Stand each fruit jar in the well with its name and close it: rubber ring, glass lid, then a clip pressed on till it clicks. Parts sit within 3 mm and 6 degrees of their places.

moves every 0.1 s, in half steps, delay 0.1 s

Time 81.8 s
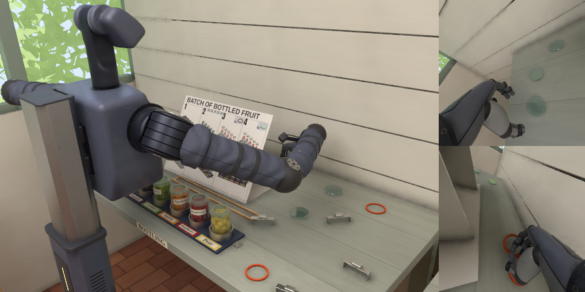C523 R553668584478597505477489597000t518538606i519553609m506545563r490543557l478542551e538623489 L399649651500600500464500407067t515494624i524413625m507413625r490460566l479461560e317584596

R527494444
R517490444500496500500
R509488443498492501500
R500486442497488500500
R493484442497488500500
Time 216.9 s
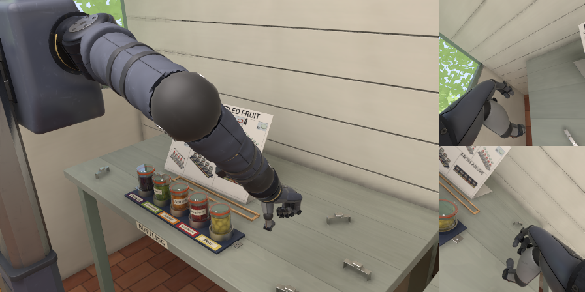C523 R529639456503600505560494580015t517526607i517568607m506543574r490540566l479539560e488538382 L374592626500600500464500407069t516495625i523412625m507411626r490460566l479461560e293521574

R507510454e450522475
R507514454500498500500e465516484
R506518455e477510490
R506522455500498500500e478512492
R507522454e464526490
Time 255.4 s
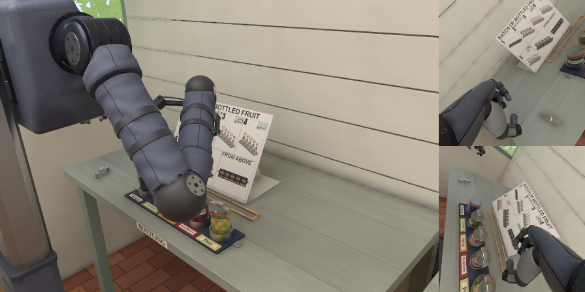C523 R485608505502600500501500600018t517524606i517570608m506544574r490540566l479539559e479588409 L377622607503600502407504463018t517477606i517431608m506456575r490460566l479461560e298520581

R543486461498528501500 L504544479499528498500i500501500
R535490470499522498500 L503534488500520500500t500499500i500499500
R528492474499518498500 L501528492500516500500t500499500i500499500
R528492474500516500500 L501526492500516500500
R528494474500518500500 L500528490499518498500
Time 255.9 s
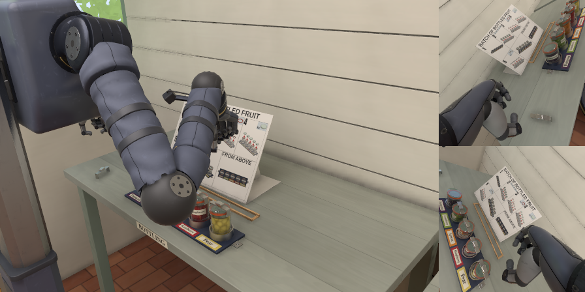C523 R495604496501600500524500597018t517524606i517570608m506544574r490540566l479539559e476584400 L378632603504600501401505484016t517475607i517431607m506456575r490460566l479461560e305522589

R531494471500520500500 L501532492499520498500
R534494469500522500500 L502536493500522500500
R535494467498522501500 L501538494500522500500
R539494465497522500500 L498538494499522498500
R539494462499524498500 L499540496500524500500
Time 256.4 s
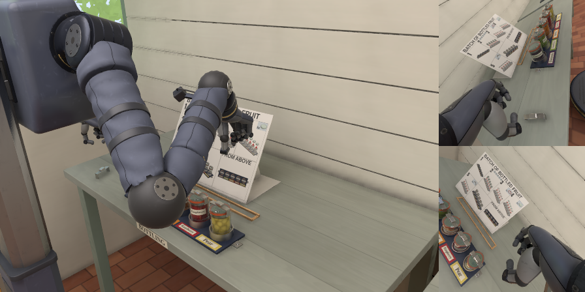C523 R504603488500600500542500591018t517524606i517570608m506544574r490540566l479539559e471582395 L379641601506600499400506504016t517475607i517431607m506456575r490460566l479461560e308529592

R541496461500526500500 L500542497502524499500
R547496456500530500500 L498550497502528499500
R556496449500536500500 L499558496500534500500
R561498445500538500500 L502556499500534500500
R563498444500538500500 L502548499499528498500
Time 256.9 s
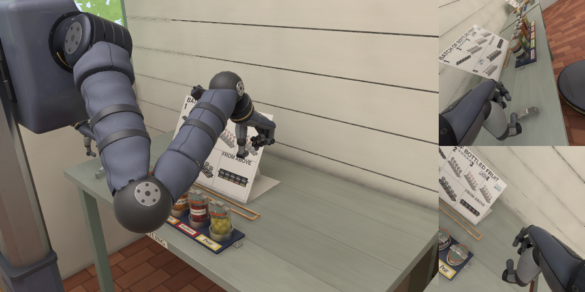C523 R518601476500600500566500575018t517524606i517570608m506544574r490540566l479539559e466582393 L379655600506600498405507530016t517475607i517431607m506456575r490460566l479461560e308547588

R563496441500538500500 L499528498500518500500
R561494442500538500500 L500510500
R557482446499538498500 L500500500
R552470450499538498500
R540460464500532500500
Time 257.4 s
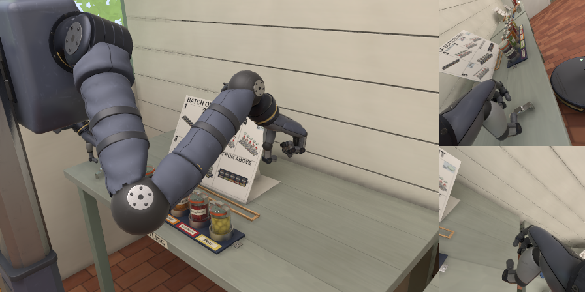C523 R534598461500600500588500547018t517524606i517570608m506544574r490540566l479539559e465583393 L379660600506600497409507540016t517475607i517431607m506456575r490460566l479461560e310555587

R522458480500526500500
R509470493499516498500
R502488499
hold
hold
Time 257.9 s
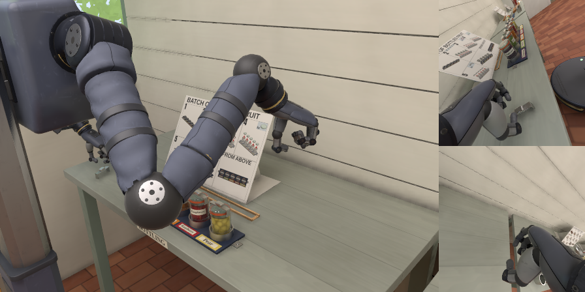C523 R538591457500600500595500532018t517524606i517570608m506544574r490540566l479539559e470582395 L379660600506600497409507540016t517475607i517431607m506456575r490460566l479461560e310555587

L500514500
L498530501499498498500
L498534501
L498528501
L500516500
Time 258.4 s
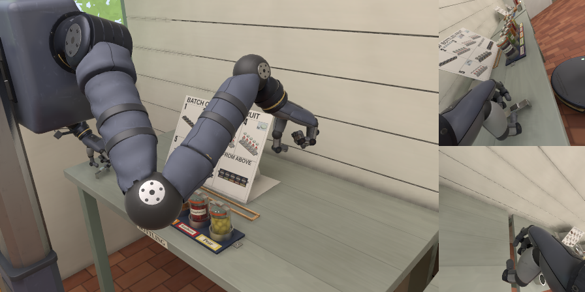C523 R538592457500600500595500533018t517524606i517570608m506544574r490540566l479539559e470582395 L379665600507600497408508539016t517475607i517431607m506456575r490460566l479461560e311560585

hold
L500500500
Lt500496500i500504500
Lt500495500
Li500505501
Li500505500
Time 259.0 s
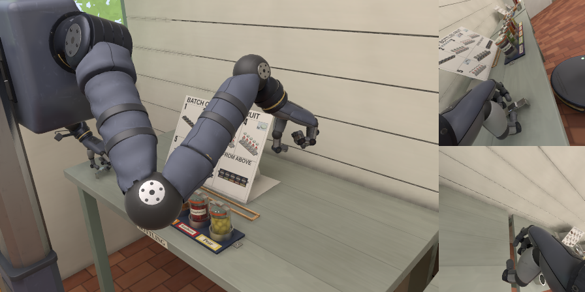C523 R538592457500600500595500533018t517524606i517570608m506544574r490540566l479539559e470582395 L379667600507600497408507539012t517472607i517434607m506456575r490460566l479461560e312562585

Lt500498500i501505500
Li501505500
Lt500498500i501505500
Lt500497500i500505500
Lt500496500i500505500
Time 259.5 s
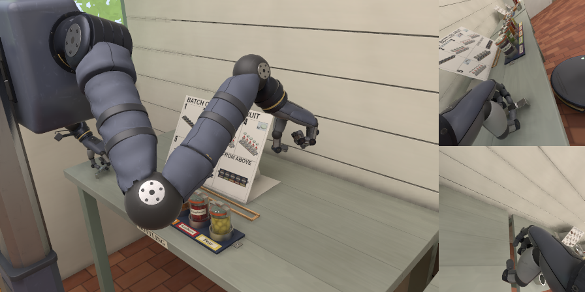C523 R538592457500600500595500533018t517524606i517570608m506544574r490540566l479539559e470582395 L379667600507600497408507539005t517469607i519441608m506456575r490460566l479461560e312562585

Lt500498498i500503498m500500499
Lt501491495i502509494m500500497r500500498l501499498
Lt502485491i503514490r500500497
Lt502484491i503515490m500500497l501500497
Lt502483490i503517489m500500497r500500497l501500497
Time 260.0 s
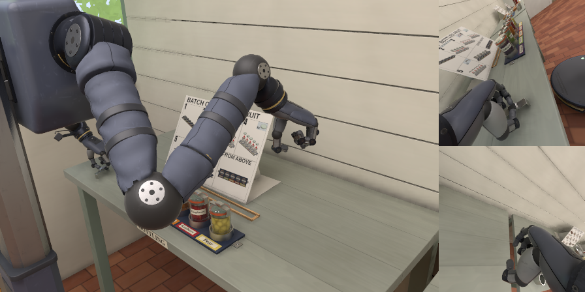C523 R538592457500600500595500533018t517524606i517570608m506544574r490540566l479539559e470582395 L378667600507600497408507539003t518467606i519442608m507456572r490460564l479461558e312562585

Lt502483491m500500497r500500497
Lm500500497r500500497l500500498
Lm500500497r500500497l500500498
L500496500500498500500
L500476500500494500500m500500497r500499497l500499498
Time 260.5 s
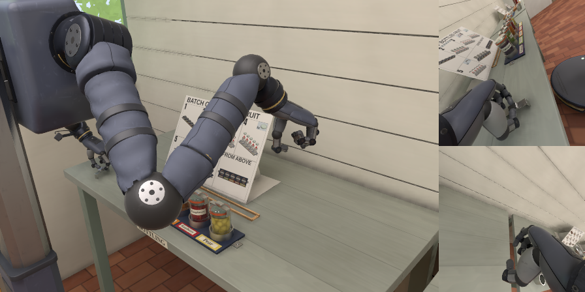C523 R538592457500600500595500533018t517524606i517570608m506544574r490540566l479539559e470582395 L379667600507600497408507539002t518467607i519443609m507456568r490460560l479461555e312562585

L502450499500490500500
L504426495500480500500t502483490m500500497l500499498
L507410492500470500500
L514412489500466500500m500499498r500499499l500499499
L521422484500468497500
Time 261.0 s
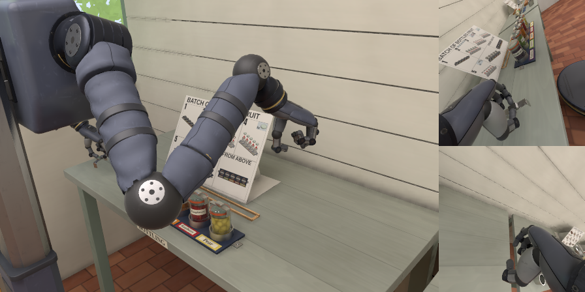C523 R538592457500600500595500533018t517524606i517570608m506544574r490540566l479539559e470582395 L379652599507600498403507525002t518467607i519443609m507456564r490459557l478459552e307545588

L527434479499472498500
L535448473500474500500r499499499
L541456468500474500500
L551468458500472500500
L565482447500468497500
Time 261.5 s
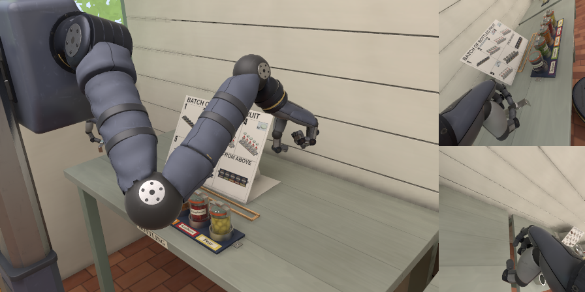C523 R539592457500600500595500533018t517524606i517570608m506544574r490540566l479539559e470582395 L387635593507600500400507498003t518467607i519443609m507455563r490458556l478459551e309528592

L572494436500466500500e490592480
L576496438500464500500e497620470
L579498439500464500500e509640460
L575502437500464500500e525652448
L576500438502464499500
